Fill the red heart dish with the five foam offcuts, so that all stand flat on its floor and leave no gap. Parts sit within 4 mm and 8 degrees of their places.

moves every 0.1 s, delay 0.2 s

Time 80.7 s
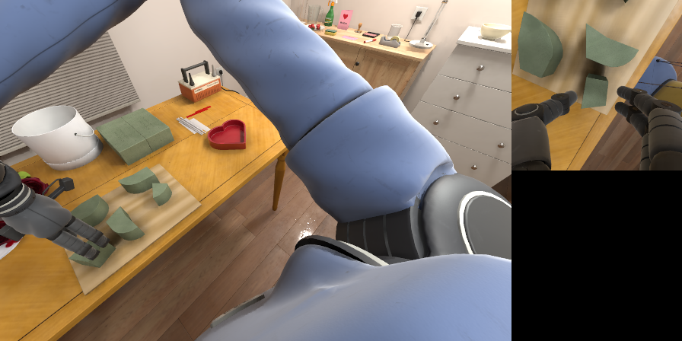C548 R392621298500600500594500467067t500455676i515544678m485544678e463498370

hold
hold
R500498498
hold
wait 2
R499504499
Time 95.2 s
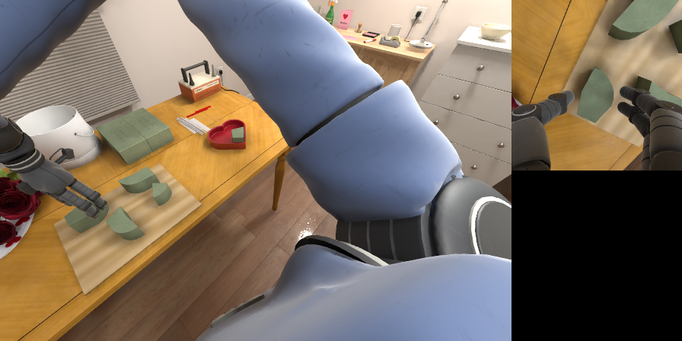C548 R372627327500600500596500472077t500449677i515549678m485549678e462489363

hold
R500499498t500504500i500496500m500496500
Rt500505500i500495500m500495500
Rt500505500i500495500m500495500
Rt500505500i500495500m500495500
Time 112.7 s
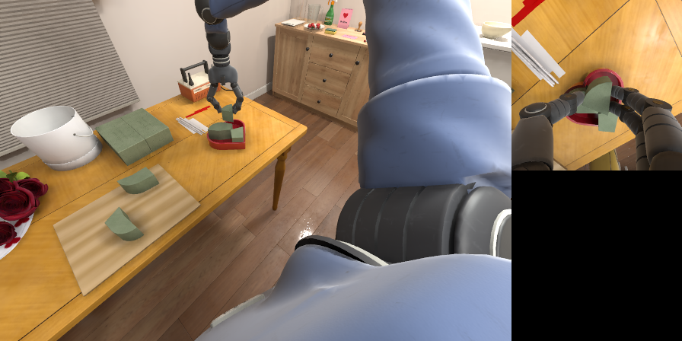C548 R469615441499600500599501510040t500468677i515531678m485531678e560488392

R500502500500500499500e497508504
R500505501e497513507
R500509501e499517508
R500510500e501517508
R500510498e501518508
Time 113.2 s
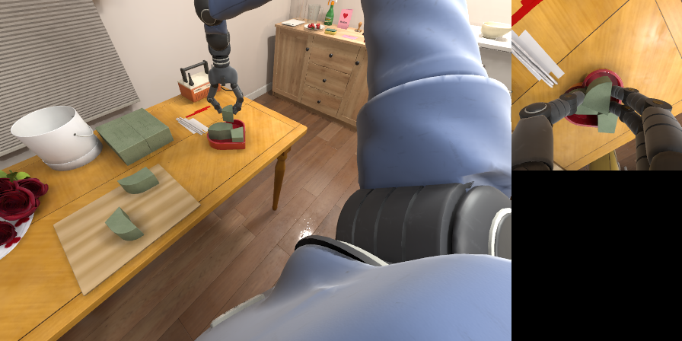C548 R469617441500600500599500510040t500468677i515531678m485531678e560490393

R499507498e502517508
R499506497e502517507
R499505498e502515506
R500505498e502515506
R500505498e502515506
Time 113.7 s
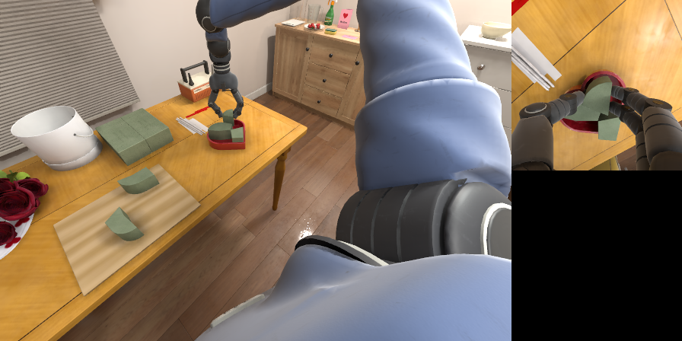C548 R469622441500600500599500510040t500468677i515531678m485531678e561498396

R500506498e502516506
R500508499e500516506
R498510500
R496512500
R496510500
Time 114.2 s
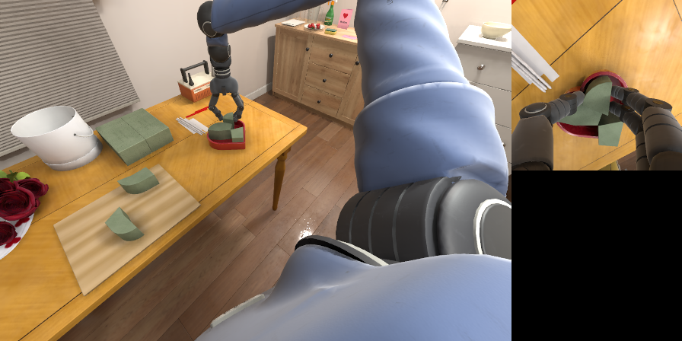C548 R469626441500600500599500510040t500468677i515531678m485531678e563505399

R497506500t500508498i500495499m500494499
Rt500503500i500498500m500498500
Rt500499500i500501500m500501500
Rt500498500i500502500m500502500
Rt500497500i500503500m500503500
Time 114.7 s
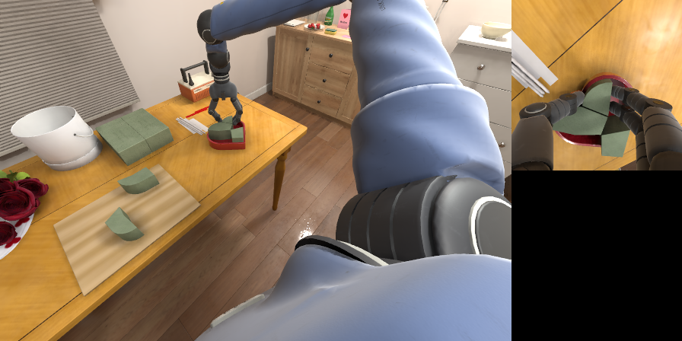C548 R467631442500600500599500510041t500468677i515532678m485531678e561507400

Rt500496500i500504500m500504500
Rt500494500i500505500m500505500
hold
hold
Rt500499500
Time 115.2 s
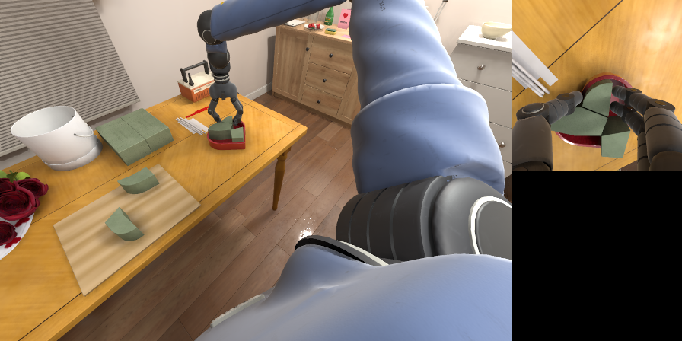C548 R467631442500600500599500510051t500463677i515536678m485536678e561507400

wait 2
R500494498
R500488498
R500480499
R500475499
R499477499
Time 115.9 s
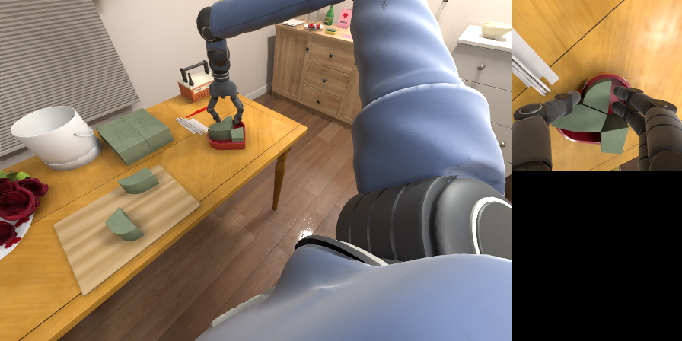C548 R467628441500600500599500510056t500460677i515538678m485538678e561506399

R499484498
hold
hold
R500498499
hold
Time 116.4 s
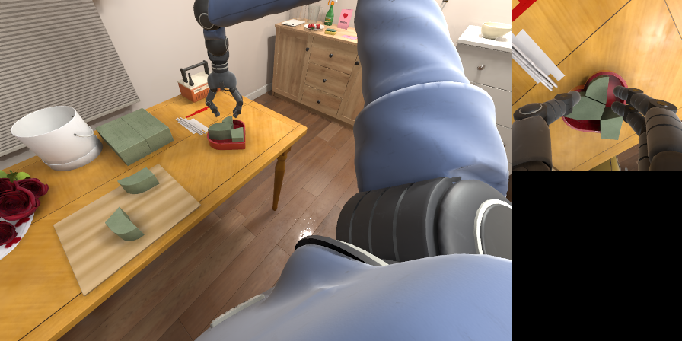C548 R467621442500600500599500510056t500460677i515538678m485538678e562503398

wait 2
Rt500497501i500503501m500503501
Rt500485504i500515504m500516503
Rt500471504i500534503m500528503
Rt500457500i500539501m500542500
Rt500464496i500536496m500538496
